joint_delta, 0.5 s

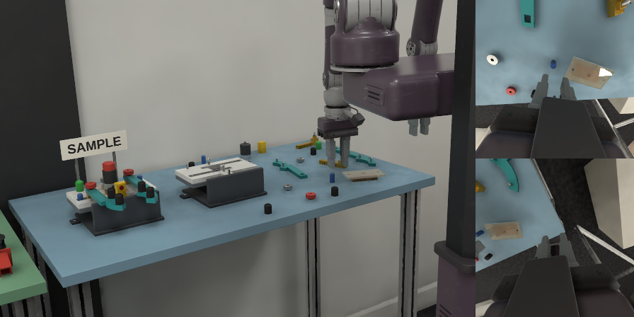R joints -7 43 29 96 -1 11 8, 422 -146 122, 1 0 -100, -1 -100 0, 22. L joints -15 52 32 88 2 8 14, 413 95 62, 1 -1 -100, 2 -100 1, 27. Torso joints 907. Base. Camera -1039 715 527, 94 -22 -27, -25 -97 -5

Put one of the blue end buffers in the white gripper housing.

R500499500501500499501500 L517543478447487530497500
